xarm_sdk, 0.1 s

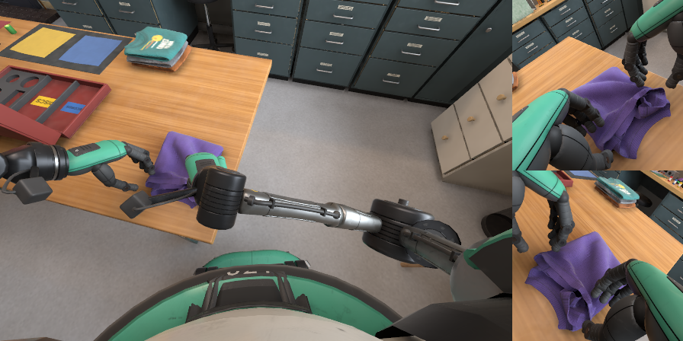R 318 113 59, -1 24 -97, 98 20 4, 32, tips 15 23 124, 21 70 125, 4 70 125, -13 71 122, -28 72 109. L 345 242 67, -10 -23 -97, -81 58 -6, 32, tips 15 -23 124, 21 -70 125, 4 -70 125, -12 -71 122, -27 -73 109. Base. Head -4 54. Camera 132 -5 478, 46 -4 -88, -7 -100 1
right.set_servo_cartesian([318.5, 112.9, 59.4, 177.6, -13.7, 102.3])
right.set_gripper_position(283)
right.move_thumb(14.6, 23.1, 124.4)
right.move_index(20.9, 70.0, 125.2)
right.move_middle(3.9, 70.2, 125.2)
right.move_ring(-12.8, 70.7, 121.9)
right.move_little(-27.8, 72.3, 109.1)
left.set_servo_cartesian([344.8, 241.8, 66.9, -176.6, -14.2, -126.5])
left.set_gripper_position(285)
left.move_thumb(14.6, -23.1, 124.2)
left.move_index(21.0, -70.5, 125.3)
left.move_middle(4.2, -70.1, 125.3)
left.move_ring(-12.5, -70.8, 121.6)
left.move_little(-27.4, -72.9, 109.0)
base.move(0.0, 0.0, 0.0)
head.move(-3.9, 54.0)

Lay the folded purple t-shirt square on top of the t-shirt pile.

right.set_servo_cartesian([329.4, 111.4, 79.1, 177.9, -14.3, 102.3])
right.set_gripper_position(284)
right.move_thumb(14.7, 22.9, 124.4)
right.move_index(20.8, 69.7, 125.3)
right.move_middle(3.9, 69.6, 125.3)
right.move_ring(-12.7, 70.8, 121.9)
right.move_little(-27.8, 72.5, 109.1)
left.set_servo_cartesian([354.5, 239.3, 84.6, -177.5, -14.8, -126.3])
left.set_gripper_position(286)
left.move_thumb(14.7, -22.9, 124.2)
left.move_middle(4.3, -70.0, 125.2)
left.move_ring(-12.5, -71.2, 121.6)
left.move_little(-27.4, -73.1, 109.0)
